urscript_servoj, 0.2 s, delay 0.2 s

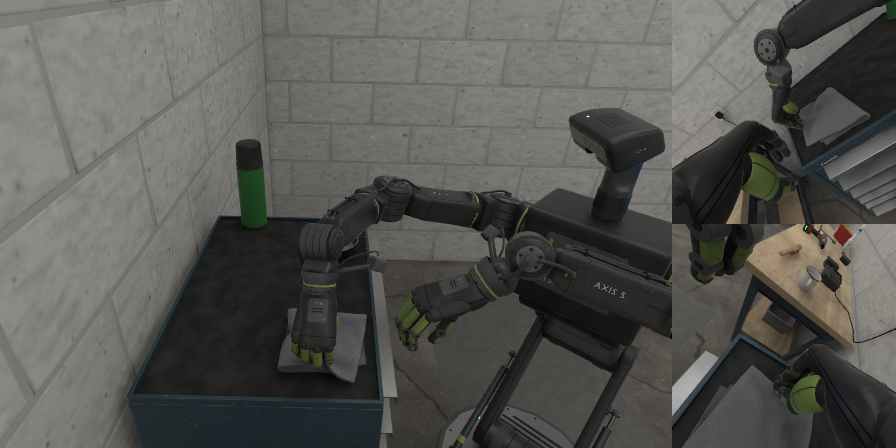R joints 107 33 -103 53 114 -71 -23, 631 -241 50, -13 -11 -98, 74 65 -17, 0, tips 15 46 122, 22 50 126, 5 49 126, -13 47 122, -28 49 109. L joints 111 12 -87 81 87 -58 31, 537 -105 142, 12 -12 -99, -70 69 -17, 26, tips 15 -26 124, 21 -67 125, 4 -68 126, -13 -68 122, -28 -70 109. Torso joints 349. Camera 1040 188 673, -61 -62 -49, -72 70 2
servoj([1.8751, 0.5743, -1.7950, 0.9294, 1.9851, -1.2401, -0.3966]) # right
rq_move(255) # right
set_thumb([0.015, 0.046, 0.122]) # right
set_index([0.022, 0.050, 0.126]) # right
set_middle([0.005, 0.049, 0.126]) # right
set_ring([-0.013, 0.047, 0.122]) # right
set_little([-0.028, 0.049, 0.109]) # right
servoj([1.9370, 0.2147, -1.5251, 1.4104, 1.5136, -1.0154, 0.5390]) # left
rq_move(186) # left
set_thumb([0.015, -0.026, 0.124]) # left
set_index([0.021, -0.067, 0.125]) # left
set_middle([0.004, -0.068, 0.126]) # left
set_ring([-0.013, -0.068, 0.122]) # left
set_little([-0.028, -0.070, 0.109]) # left
set_torso([0.349])

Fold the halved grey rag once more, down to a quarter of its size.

servoj([1.8557, 0.5936, -1.7908, 0.9530, 1.9785, -1.2237, -0.4077]) # right
set_thumb([0.020, 0.073, 0.107]) # right
set_index([0.019, 0.030, 0.115]) # right
set_middle([0.005, 0.038, 0.120]) # right
set_little([-0.028, 0.050, 0.109]) # right
rq_move(185) # left
set_thumb([0.015, -0.026, 0.125]) # left
